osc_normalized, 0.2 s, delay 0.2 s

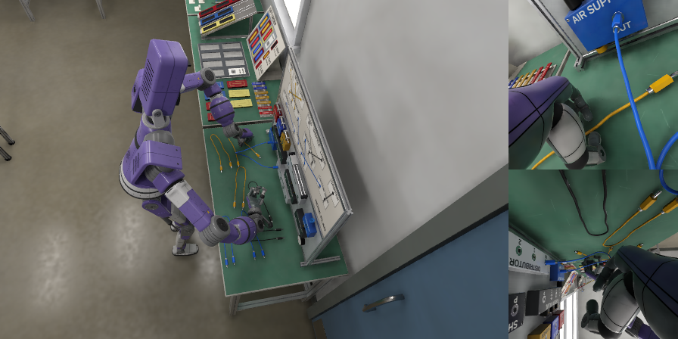R 456 -150 146, 52 76 39, -32 60 -73, 6, tips 18 32 106, 18 62 107, 6 44 74, -10 41 66. L 448 215 -4, 0 0 -100, -87 -50 0, 10, tips 17 -29 106, 18 -65 108, 6 -43 74, -10 -40 66. Base. Camera 153 -886 1576, 17 50 -85, 98 -19 8

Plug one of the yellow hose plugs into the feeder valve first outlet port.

[0.000, 0.000, 0.000, 0.000, 0.000, 0.000, 0.86, 0.000, 0.000, 0.000, 0.000, 0.000, 0.000, 0.000, 0.000, 0.000, 0.000, 0.000, 0.000, 0.000, 0.000, 0.000, 0.000, 0.000, 0.000, 0.98, 0.000, 0.000, 0.000, 0.007, 0.019, -0.002, 0.000, 0.000, 0.000, 0.000, 0.000, 0.000, 0.000, 0.000, 0.000]
